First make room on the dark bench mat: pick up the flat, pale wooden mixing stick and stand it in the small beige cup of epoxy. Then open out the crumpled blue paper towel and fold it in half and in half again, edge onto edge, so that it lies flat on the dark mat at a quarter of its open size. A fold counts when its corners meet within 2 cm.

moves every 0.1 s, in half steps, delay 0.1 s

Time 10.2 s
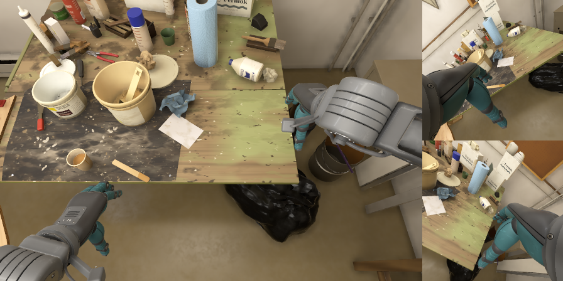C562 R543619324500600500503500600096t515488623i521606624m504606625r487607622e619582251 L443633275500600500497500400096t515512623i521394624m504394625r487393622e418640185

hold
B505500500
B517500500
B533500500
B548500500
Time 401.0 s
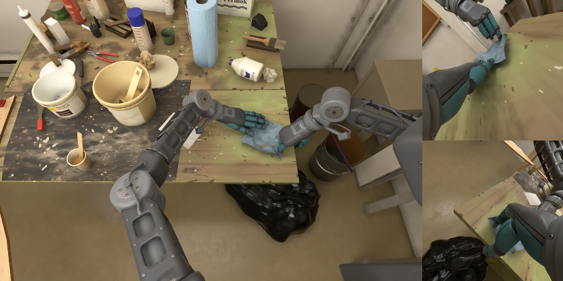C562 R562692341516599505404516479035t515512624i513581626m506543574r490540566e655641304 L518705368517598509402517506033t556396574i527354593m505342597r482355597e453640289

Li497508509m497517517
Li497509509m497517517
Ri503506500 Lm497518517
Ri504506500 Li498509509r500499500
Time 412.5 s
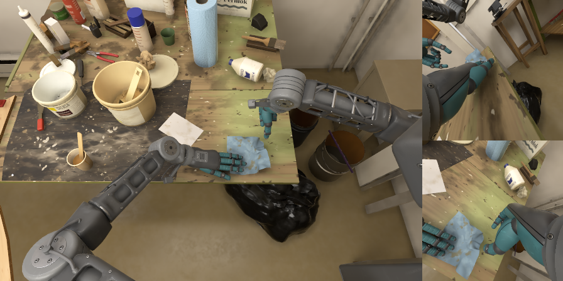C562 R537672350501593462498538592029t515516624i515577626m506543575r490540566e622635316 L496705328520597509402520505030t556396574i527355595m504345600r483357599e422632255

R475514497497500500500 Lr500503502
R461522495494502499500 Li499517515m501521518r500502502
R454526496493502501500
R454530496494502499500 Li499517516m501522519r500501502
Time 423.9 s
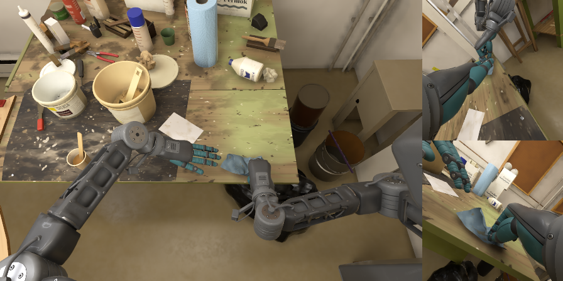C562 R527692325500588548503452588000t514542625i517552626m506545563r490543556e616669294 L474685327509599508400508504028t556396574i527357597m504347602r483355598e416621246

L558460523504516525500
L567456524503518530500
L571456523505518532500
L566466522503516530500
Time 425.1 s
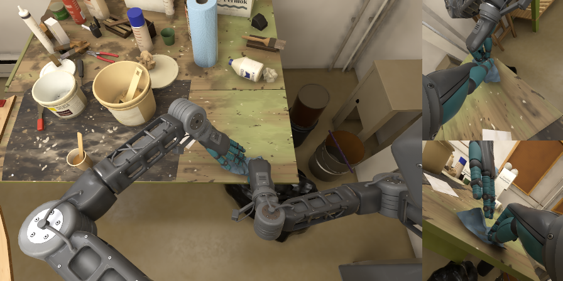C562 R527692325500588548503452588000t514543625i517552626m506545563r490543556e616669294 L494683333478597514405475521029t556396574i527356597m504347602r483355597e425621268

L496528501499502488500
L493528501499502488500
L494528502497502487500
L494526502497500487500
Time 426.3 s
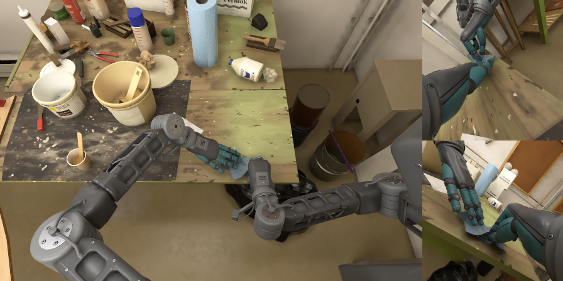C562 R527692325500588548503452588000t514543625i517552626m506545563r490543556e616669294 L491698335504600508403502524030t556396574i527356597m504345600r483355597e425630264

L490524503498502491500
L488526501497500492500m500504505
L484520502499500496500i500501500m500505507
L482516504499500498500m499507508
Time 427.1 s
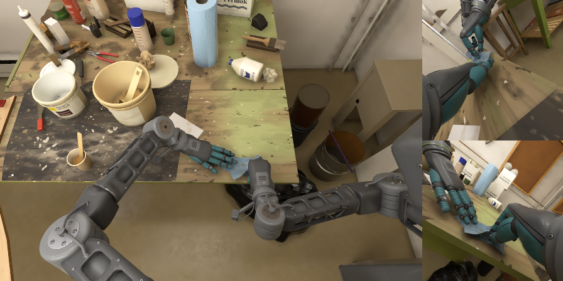C562 R527692325500588548503452588000t513543625i518552626m506545563r490543556e616669294 L487703336515599506404513526032t556396574i526355595m506342596r483356598e426634264

Li501503501m497512513r500499500
L490508500i501503500m496512513
L490508500501498504500i501502500m496513514
Li501502501m496514515
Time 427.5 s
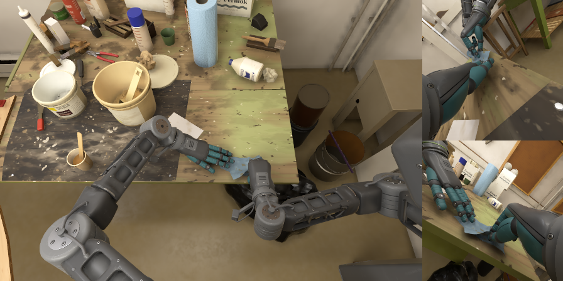C562 R527692325500588548503452588000t513543625i518552626m506545563r490543556e616669294 L486704336516599505404514526032t556396574i526355594m505343597r482355597e426634264

L493506501i501499499m497515516
L496502501i502500500m497516517e498490501
L497496500i502500501m497517517
L500488500i500500502m497518517
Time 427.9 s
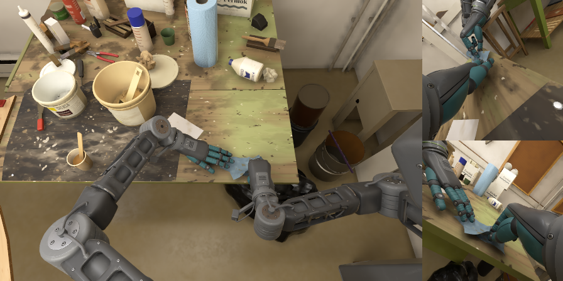C562 R527692325500588548503452588000t513543625i518552626m506545563r490543556e616669294 L486704336516599506404514526032t556396574i527355593m505343598r482355598e426633264

L502480499m497517516
L497470502499496506500i499502503
L493466501499498506500
L488462504501498507500m498507506
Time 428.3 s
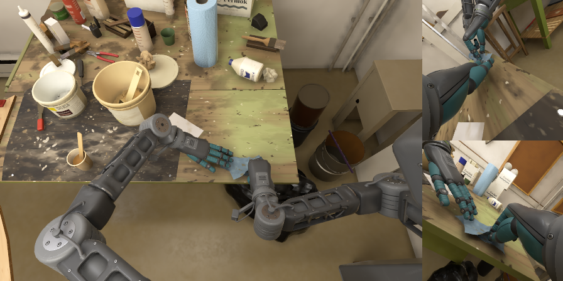C562 R527692325500588548503452588000t513543625i517552626m506545563r490543556e616669294 L486700336514599506404512525026t556396574i527355595m503353609r482355598e425631264

L481460505m499503503
L472464504501498504500
L460472504m502492493
L451478505m502491492
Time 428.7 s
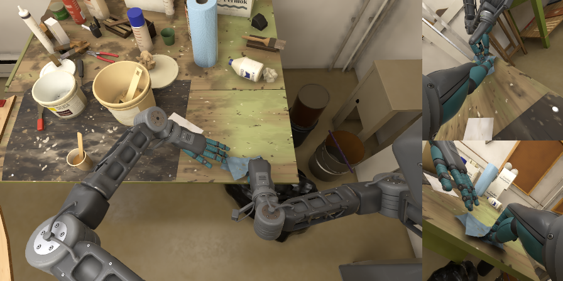C562 R527692325500588548503452588000t514543625i517552626m506545563r490543556e616669294 L482692337511599507403509525023t556396574i527357596m502358613r482355598e424628263

L445482507m502492492
L448490505m501494494e495488496
L452502504499500498500
L461518502499500496500
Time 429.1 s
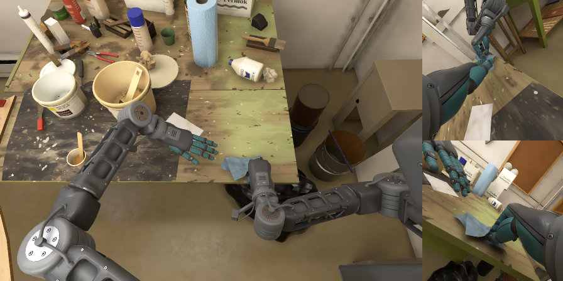C562 R527692325500588548503452588000t513543625i517552626m506545563r490543556e616669294 L472689339510599507403509524028t556396574i527357596m504348604r482355598e422626261

L472528499498500494500m500500499
L483526498
L493516498
hold
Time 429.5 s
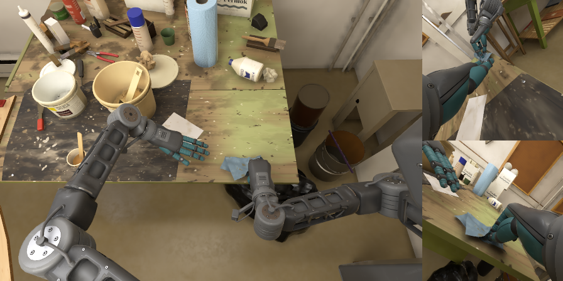C562 R527692325500588548503452588000t514543625i517552626m506545563r490543556e616669294 L465693339514599506404512524029t556396574i527357596m504347602r482355598e423628261

hold
hold
L515498493500502503500
L529496488502502506500
L542494480502500509500
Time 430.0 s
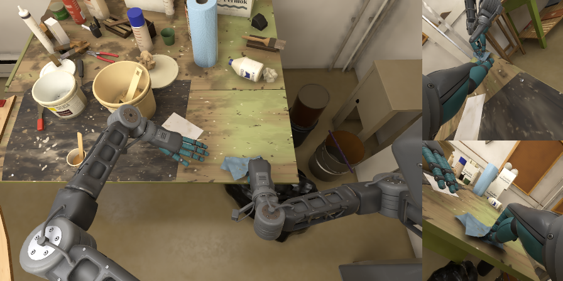C562 R527692325500588548503452588000t513543625i517552626m506545563r490543556e616669294 L466693339513599506404511525029t556396574i527357596m504347601r482355598e423627261

L547494476503500510500
L552494475504500512500
L551496478503502510500
L541506481501500507500
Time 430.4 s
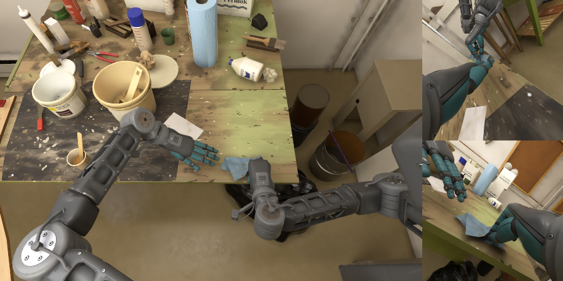C562 R527692325500588548503452588000t513543625i517552626m506545563r490543556e616669294 L474692335506600508403503525029t556396574i527357596m504347601r482355598e421626259

L529518488501500504500
L517528492e502504503
L512530496e505502509
L504528499
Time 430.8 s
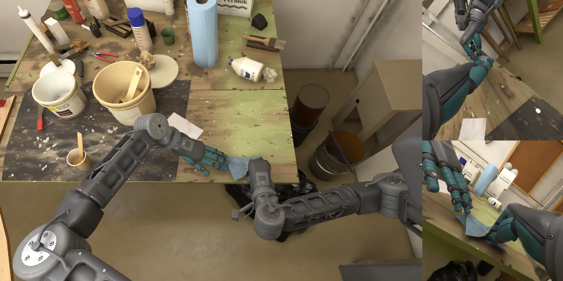C562 R527692325500588548503452588000t514543625i517552626m506545563r490543556e616669294 L480694332501600509403499525029t556396574i527357596m504347601r482355598e421627259

L497528500
L491528502
L488528501m500500501
L488528501m500501502
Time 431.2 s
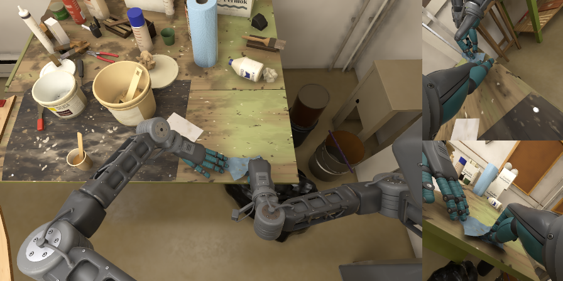C562 R527692325500588548503452588000t513543625i517552626m506545563r490543556e616669294 L480700332503600509403500526030t556396574i527357596m504344599r483353595e422628260

L489532499i499501501r499503503
L492532499i500501502
L492530499i500504506
Lm500507509r500504504
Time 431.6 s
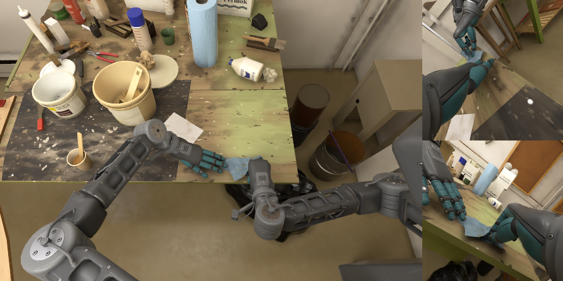C562 R527692325500588548503452588000t513543625i517552626m506545563r490543556e616669294 L478703333506599509403504526035t556396574i527352591m504339592r482353595e423629260

Lm500509513r500504505
Li500506508m500511514r500504505
Li500507509m500512516
Li499508510m500514517r500505506
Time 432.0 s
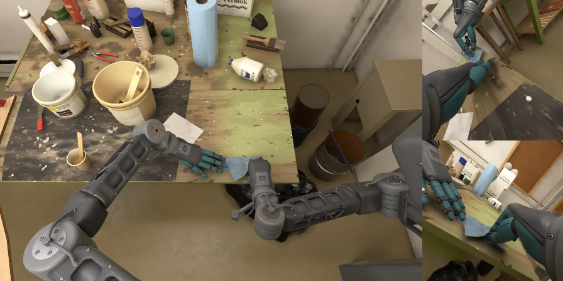C562 R527692325500588548503452588000t513543625i517552626m506545563r490543556e616669294 L478703333508599509404505526036t556396574i527351590m505339591r482353594e423630260

Li499508510m500514517r500505506
Li499509511m499515517
Li499510511m499515516r500504505
Lm499515516
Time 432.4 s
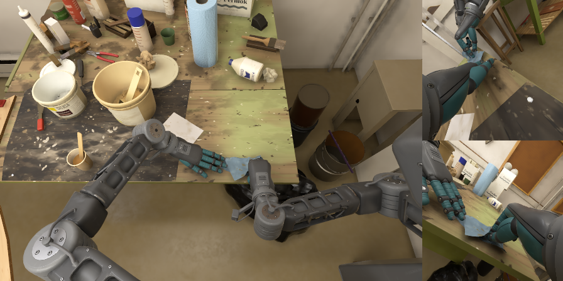C562 R527692325500588548503452588000t513543625i517552626m506545563r490543556e616669294 L479703333509599508404507526033t556396574i527354593m505341595r482355598e423630260

Li499509510m499515515r500503503
Li499511511
R504508502 Lm499514514
R504504502 L490524497501498517500i499512512
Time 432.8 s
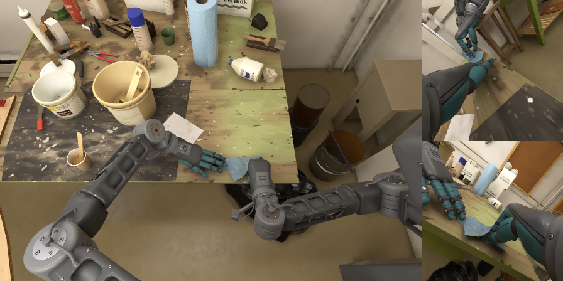C562 R527692325500588548503452588000t513543625i517552626m506545563r490543556e616669294 L479703333509599508404507526032t556396574i527354594m504342596r482356598e423630260

R502496503 Lm500517517r501502502
R501488504 Li499512513m500518517
R496482505 Li499513513m500518518
R495480504499502498500 Li499513513m501519518
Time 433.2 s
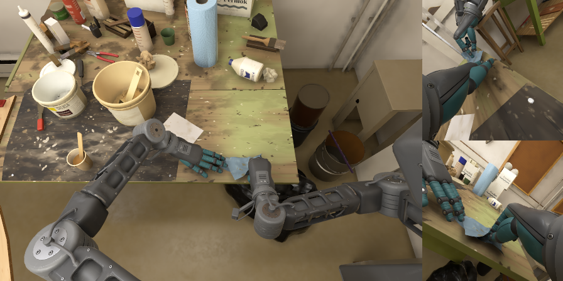C562 R527691325501588547502453588000t513542625i517551626m506545563r490543556e616669294 L479703333510599508404507526032t556396574i527355594m504343597r482356598e423630260

R492482503499504498500 Li499514514m501520519
R488488501500510500500 L489526496m501521520
R486494501500514500500 Lm501521520
R483496498500516500500 Li498514514m501522520r500501501
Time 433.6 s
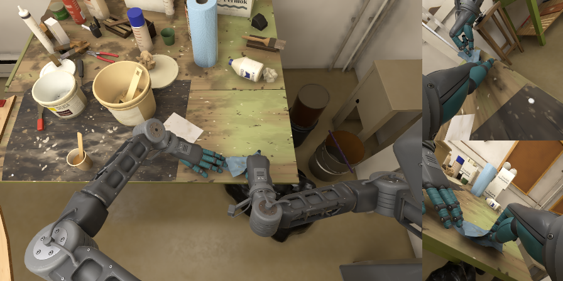C562 R525688326503588547506453588000t513542625i517552626m506545563r490543556e613668295 L479702333510599508404507526031t556396574i527355595m504344598r482357599e423630260

R482498499500516500500 Li498514514
R482498499500516500500e459508484 Li498515514m501522520r501500500
R482498496500516500500e460518468 Lm501522521
R482500494498516501500e459530451 Lm501523521
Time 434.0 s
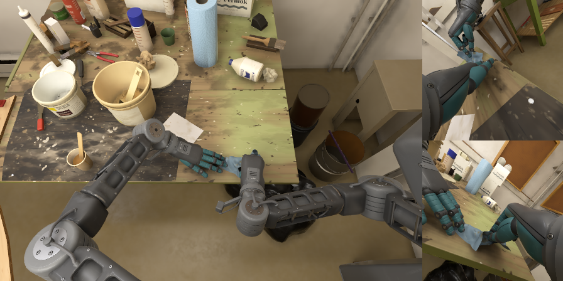C562 R522687326508588546516453587000t513542625i517552626m506545563r490543556e605669293 L479702333510599508404508526030t556396574i527356596m504345598r483357599e423630260

R482502494500516500500e459532444 Lm501522521r500499499
R482504494500516500500e460526445 Lm501520519
R485504494500514500500e463518455 Lm502521520r499499499
R488504494500512500500e470512465 Lm502522520
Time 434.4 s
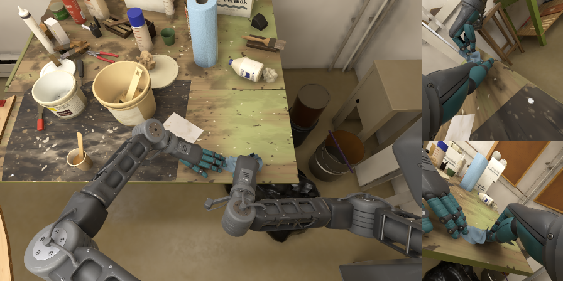C562 R519687325513589544525454585000t513543625i517552626m506545563r490543556e596674283 L479702333511599508404508526030t556396574i526357597m504345599r483356598e423630260

R492504496500508500500e479508476 Lm502523521r500499499
R495502496
hold
hold
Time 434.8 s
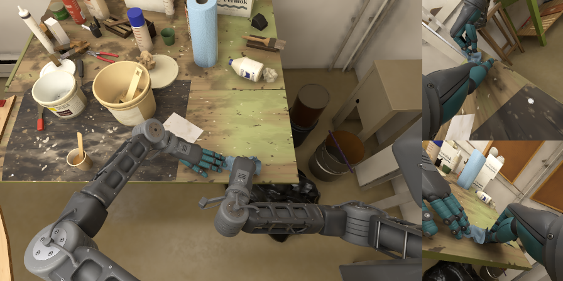C562 R518688324516589544529454584000t513543625i517552626m506545563r490543556e592676277 L479702333511599508404508526030t556396574i527357597m504345600r482355597e423630260

Lm502524521
hold
R500500500 Li499513512
R498500501 Lm502525522
hold
Lm502526522
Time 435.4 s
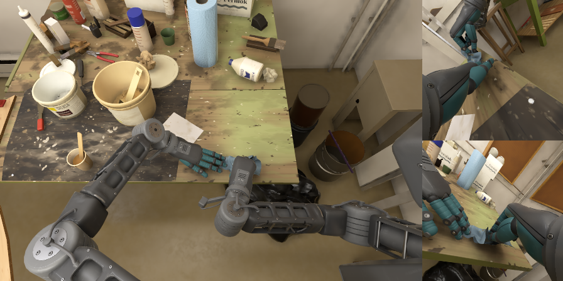C562 R518688325516589544529454584000t513543625i517552626m506545563r490543556e592676277 L479702333511599508404509526030t556396574i527357597m504345600r483355597e423630260

hold
Lr499500500
R502500499 Li499512511
R506500501501496502500 Lm502527522
R514500502501492502500e528498519
R522498503500486500500e545494536
R528496506500482500500e555490541 Li498511510m502528522
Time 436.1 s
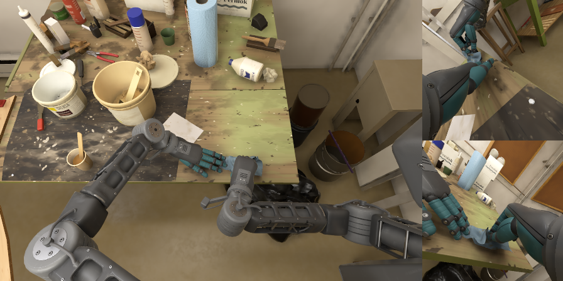C562 R519688325514589544527453584000t513543625i517552626m506545563r490543556e594676279 L480702333511599508404509526029t556396574i527358598m504346601r482355597e423630260

R530492509496484501500e550500519 Lr501500500
R529490511491490502500e538510496 Li498510510
R525486513487496503500t505522491e523512490
R524486517482500504500 Li498510509
